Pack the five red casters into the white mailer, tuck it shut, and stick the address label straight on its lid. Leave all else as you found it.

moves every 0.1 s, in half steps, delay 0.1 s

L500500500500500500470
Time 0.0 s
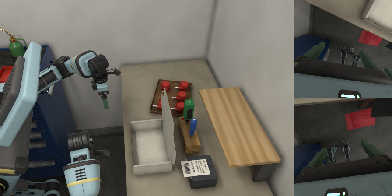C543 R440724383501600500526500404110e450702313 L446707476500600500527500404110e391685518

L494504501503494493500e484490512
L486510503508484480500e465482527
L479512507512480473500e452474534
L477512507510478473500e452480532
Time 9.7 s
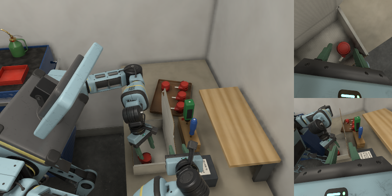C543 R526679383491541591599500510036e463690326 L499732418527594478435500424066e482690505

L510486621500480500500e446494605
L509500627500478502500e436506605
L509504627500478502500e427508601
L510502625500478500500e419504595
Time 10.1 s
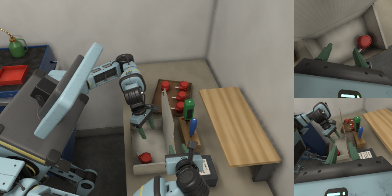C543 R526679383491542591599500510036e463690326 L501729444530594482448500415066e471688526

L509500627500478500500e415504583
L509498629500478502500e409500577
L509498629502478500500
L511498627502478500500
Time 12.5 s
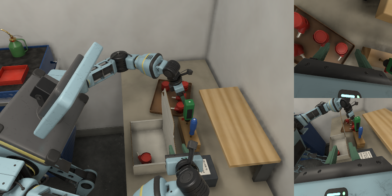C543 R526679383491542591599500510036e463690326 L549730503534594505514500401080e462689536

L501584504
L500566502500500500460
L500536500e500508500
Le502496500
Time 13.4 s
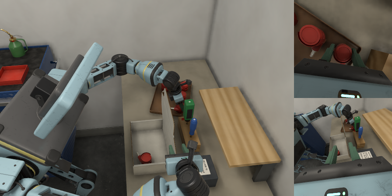C543 R526679383491542591599500510036e463690326 L549747503534594505514500401052e462695536

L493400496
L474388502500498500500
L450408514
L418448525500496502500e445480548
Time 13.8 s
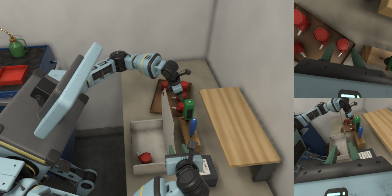C543 R526679383491541591599500510036e463690326 L547730503535594505515500401053e461690537

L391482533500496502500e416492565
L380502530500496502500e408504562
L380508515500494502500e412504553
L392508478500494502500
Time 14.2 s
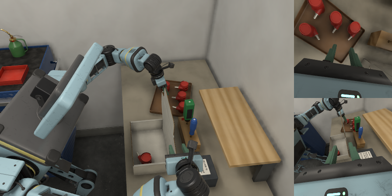C543 R526679383491542591599500510036e463690326 L526723509535594506517500402040e445688549

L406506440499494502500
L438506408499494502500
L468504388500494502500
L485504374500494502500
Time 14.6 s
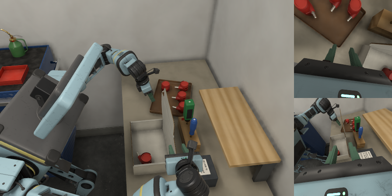C543 R526679383491542591599500510036e463690326 L506724498534594508522500402040e440688552

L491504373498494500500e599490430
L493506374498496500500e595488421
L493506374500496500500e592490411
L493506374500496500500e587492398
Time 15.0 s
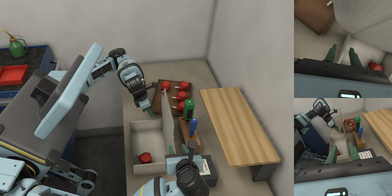C543 R526678383491542590599500510036e463690326 L504725467534594509526500404040e460686538

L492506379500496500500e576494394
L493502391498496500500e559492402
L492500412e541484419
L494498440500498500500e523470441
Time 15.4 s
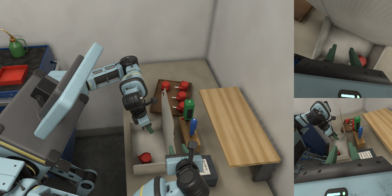C543 R526679383491542591599500510036e463690326 L503726442533594510530500404040e477684515

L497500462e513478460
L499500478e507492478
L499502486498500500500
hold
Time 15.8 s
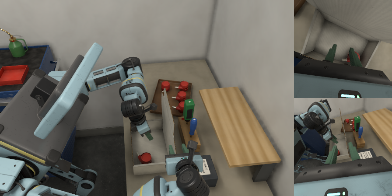C543 R526679383491542591599500510036e463690326 L502726435533594511531501405040e481680506

hold
hold
L503500551500502500540
L505500601500504500500
L504502624500504500500e439512617
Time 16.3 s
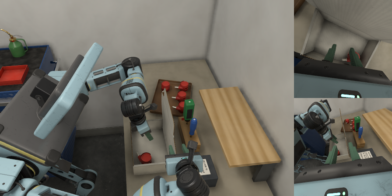C543 R526679383491541591599500510036e463690326 L502726438533594511530500405049e480681509

L504504622500504500500e429508609
L506504622500504500500e418512605
L508504621500504500500e413512592
L509502619500504500500
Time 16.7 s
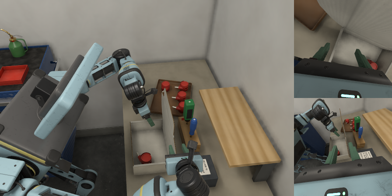C543 R526679383491542591599500510036e463690326 L503726461533594509527500404080e464684534

L509502617502504500500
L508504615502504500500
L514504612500504500500
L533504605500506502500
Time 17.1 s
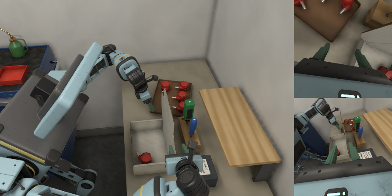C543 R526679383491542591599500510036e463690326 L505727490534594508524500403080e444687550

L558502591500506500500
L587504556502506500500
L609504518502506500500e565494469
L620506487e589488451
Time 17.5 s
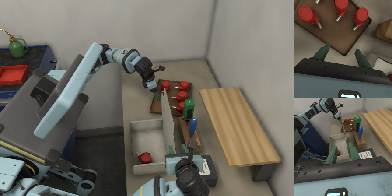C543 R526679383491542591599500510036e463690326 L514728509534594506520499402080e438688553

L619506472500504498500
L604504472501504498500
L583502477
L560500482500502498500
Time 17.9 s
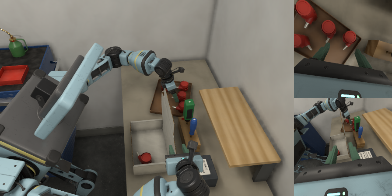C543 R526679383491542591599500510036e463690326 L541729506534594505516500401080e456687542

L540500487
L524500490
L513502493
L505502497
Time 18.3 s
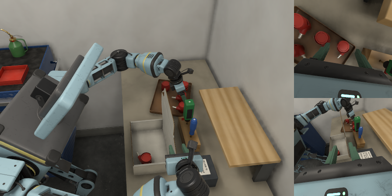C543 R526679383491542590599500510036e463690326 L550729504534594505515499401080e463687535

L502500500
hold
hold
L505538495500502500500
L511576493
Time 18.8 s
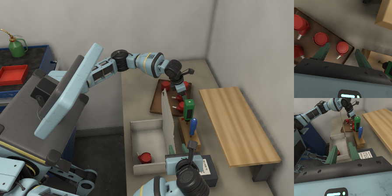C543 R526679383491542591599500510036e463690326 L551729504534594505515500401080e463687535

L507588496e507526494
L503568497502500500460
L500538498
hold
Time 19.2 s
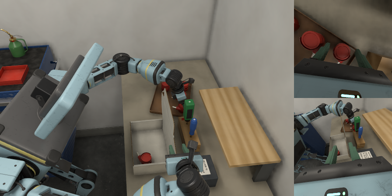C543 R526679383491542590599500510036e463690326 L553745503534594505514500401077e465692534

hold
hold
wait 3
L500490500
L500450500
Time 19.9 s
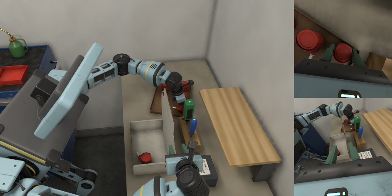C543 R526679383491542591599500510036e463690326 L553747502534594505514500401052e465693534

L498406500
L482388504
L461402511500498500500e478462521
L429444521500494500500e453478544
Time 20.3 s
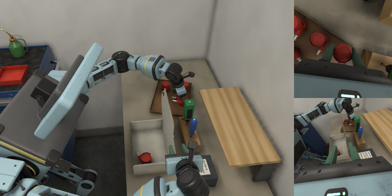C543 R526679383491541591599500510036e463690326 L551730503535594505514500401052e464688535

L400482529498490500500e430498561
L386502532499490502500e418504564
L381504528499490502500
L383504511500490502500
